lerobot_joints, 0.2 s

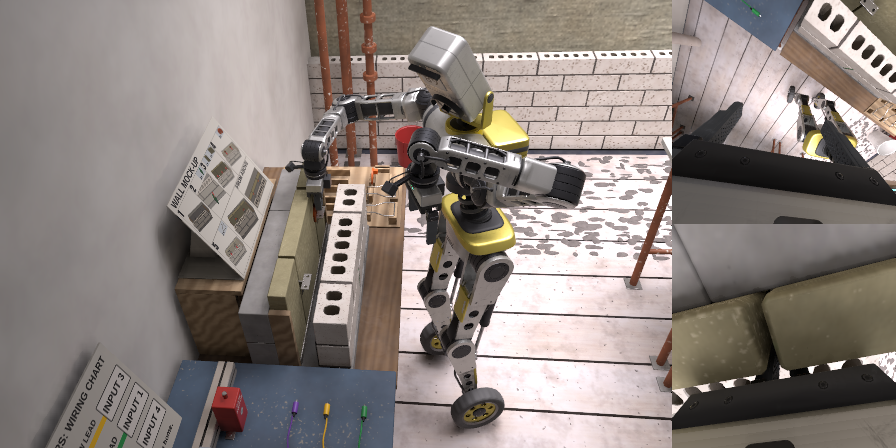R joints 73 39 -75 101 -103 96 -100, 447 -154 264, 1 0 -100, -33 -94 0, 13. L joints 13 127 18 111 137 -102 29, 279 337 559, 0 0 -100, 0 -100 0, 110. Torso joints 483. Base. Camera 630 1298 1470, -12 -74 -66, -97 22 -8
{"right_j1.pos": 73.5, "right_j2.pos": 38.6, "right_j3.pos": -75.2, "right_j4.pos": 101.3, "right_j5.pos": -102.5, "right_j6.pos": 96.4, "right_j7.pos": -100.2, "right_grip.pos": 12, "left_j1.pos": 13.1, "left_j2.pos": 126.7, "left_j3.pos": 18.2, "left_j4.pos": 111.3, "left_j5.pos": 136.5, "left_j6.pos": -102.4, "left_j7.pos": 28.6, "left_grip.pos": 100, "t1.pos": 483.0, "forward.pos": 0.0, "left.pos": 0.0, "turn_left.pos": 0.0}

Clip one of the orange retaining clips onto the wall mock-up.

{"right_j1.pos": 73.1, "right_j2.pos": 38.4, "right_j3.pos": -75.6, "right_j4.pos": 101.0, "right_j5.pos": -103.0, "right_j6.pos": 96.1, "right_j7.pos": -100.3, "right_grip.pos": 0, "left_j1.pos": 13.1, "left_j2.pos": 126.7, "left_j3.pos": 18.3, "left_j4.pos": 111.3, "left_j5.pos": 136.5, "left_j6.pos": -102.4, "left_j7.pos": 28.6, "left_grip.pos": 100, "t1.pos": 483.0, "forward.pos": 0.0, "left.pos": 0.0, "turn_left.pos": 0.0}
